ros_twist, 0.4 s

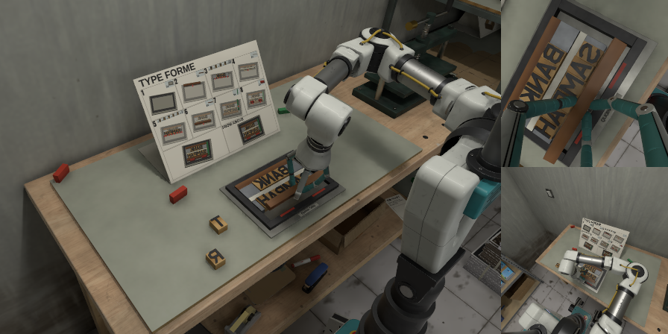R 360 51 71, 23 -9 -97, -97 2 -23, 18, tips 0 -19 200, 9 10 197, -10 9 197. Base. Camera -118 701 854, 53 -52 -67, -66 -75 5

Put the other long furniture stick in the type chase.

twist: {linear: {x: 0.000, y: 0.002, z: -0.004}, angular: {x: -0.04, y: -0.02, z: 0.00}}
gripper: {position: 0.003}
thumb: {thumb_x: 0.000, thumb_y: 0.000, thumb_z: 0.000}
index: {index_x: 0.000, index_y: 0.000, index_z: 0.000}
middle: {middle_x: 0.000, middle_y: 0.000, middle_z: 0.000}
cmd_vel: {linear: {x: 0.000, y: 0.000}, angular: {z: 0.000}}
